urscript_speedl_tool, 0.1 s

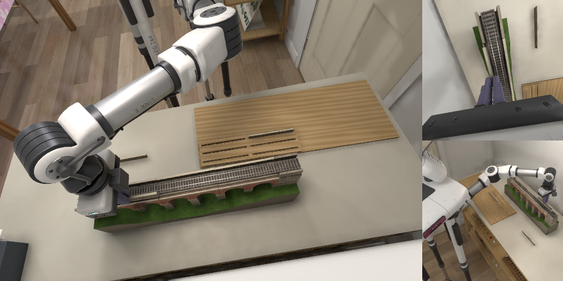R -246 479 134, 0 100 -1, -14 1 99, 4. Base. Camera 670, -10 87 48, 99 12 0

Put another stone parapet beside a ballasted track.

speedl(in_tool([0.025, -0.003, 0.021, 0.00, 0.00, 0.00]), a=5)
rq_move(245)
set_base([0.000, 0.000, 0.00])
